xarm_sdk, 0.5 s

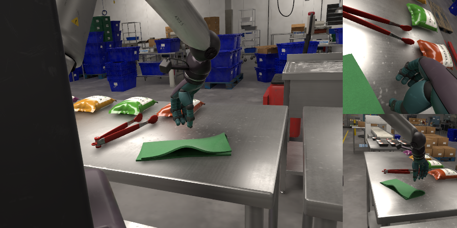R 398 -373 45, -10 -2 -100, 98 15 -10, 39, tips 15 20 124, 21 73 125, 4 74 125, -12 74 121, -27 76 109. Camera -332 -66 297, 90 -33 -27, -36 -93 -7
arm.set_servo_cartesian([398.1, -373.4, 44.9, -174.5, 0.2, 98.7])
arm.set_gripper_position(341)
arm.move_thumb(14.8, 20.1, 124.0)
arm.move_index(21.1, 73.5, 125.1)
arm.move_middle(3.9, 73.8, 125.4)
arm.move_ring(-12.4, 74.5, 121.4)
arm.move_little(-27.3, 76.4, 108.9)

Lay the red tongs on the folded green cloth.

arm.set_servo_cartesian([369.2, -349.7, 115.8, -182.4, 0.3, 97.1])
arm.set_gripper_position(340)
arm.move_thumb(14.9, 20.3, 124.5)
arm.move_index(21.3, 73.1, 125.3)
arm.move_middle(3.9, 73.9, 125.6)
arm.move_ring(-12.3, 74.1, 122.2)
arm.move_little(-27.6, 75.9, 109.2)
